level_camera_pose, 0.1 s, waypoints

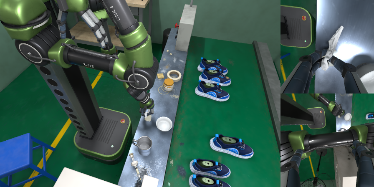R -185 281 467, 0 100 0, 96 0 -29, 126, tips 0 -75 146, 12 74 147, -12 74 147. L 31 913 588, 0 100 0, 96 0 -28, 0, tips 0 5 146, 12 -5 147, -12 -5 147. Camera 1680, -1 77 64, 100 1 0
R454570367500600500596500471126t500500500i500500500m500500500 L508728397500600500596500472000t500500500i500500500m500500500

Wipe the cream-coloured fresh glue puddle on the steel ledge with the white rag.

L507729394500600500596499473000t500475485i500520489m500520489
